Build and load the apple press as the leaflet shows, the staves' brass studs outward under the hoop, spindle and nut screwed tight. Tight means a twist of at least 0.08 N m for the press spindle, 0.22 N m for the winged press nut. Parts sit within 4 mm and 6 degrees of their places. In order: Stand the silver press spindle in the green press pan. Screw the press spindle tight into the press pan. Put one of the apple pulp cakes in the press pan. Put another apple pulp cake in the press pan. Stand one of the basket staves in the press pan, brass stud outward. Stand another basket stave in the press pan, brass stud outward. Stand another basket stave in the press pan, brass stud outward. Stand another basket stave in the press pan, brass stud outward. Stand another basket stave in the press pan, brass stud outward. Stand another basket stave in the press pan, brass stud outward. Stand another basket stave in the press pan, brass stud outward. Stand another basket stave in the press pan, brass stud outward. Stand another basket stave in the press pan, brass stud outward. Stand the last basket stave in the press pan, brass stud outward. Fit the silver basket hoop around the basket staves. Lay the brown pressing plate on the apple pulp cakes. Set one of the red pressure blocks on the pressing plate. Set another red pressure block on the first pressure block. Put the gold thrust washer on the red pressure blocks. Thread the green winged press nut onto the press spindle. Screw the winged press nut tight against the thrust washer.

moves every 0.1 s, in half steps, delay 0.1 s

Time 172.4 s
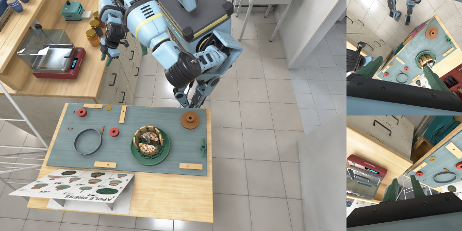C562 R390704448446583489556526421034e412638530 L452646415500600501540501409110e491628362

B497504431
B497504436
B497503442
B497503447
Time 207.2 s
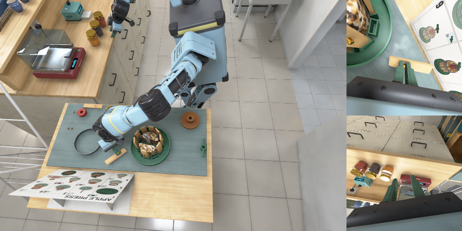C562 R392704499446583512520526405034e443637564 L415750325507596473433485427006e477656340

L500510530530464522500
L499512523529464520500
L498512518526468517500
L498510513520474514500
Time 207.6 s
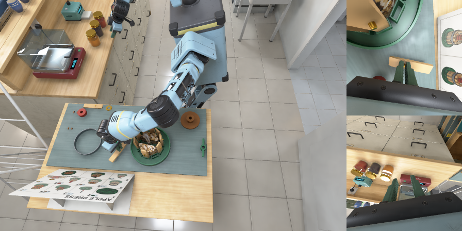C562 R392704499446583512520526405034e443637564 L414752331496600496457494410006e485660336

L498506507515482511500
L500504503508490506500
hold
hold
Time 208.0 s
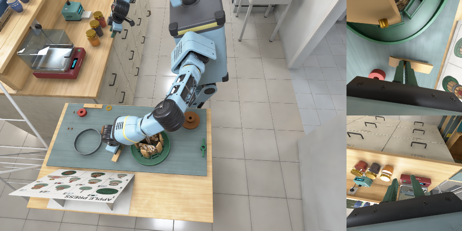C562 R392704499446583512520526405034e443637564 L414753332490599504468501405006e488662334

L500502500
L500504500
L497508500
L497510500501500499500
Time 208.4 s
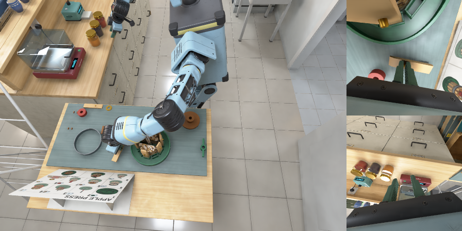C562 R392704499446583512520526405034e443637564 L414754332490599504468501405006e487662334

L500510500
L500508500
L500510500
L500510500
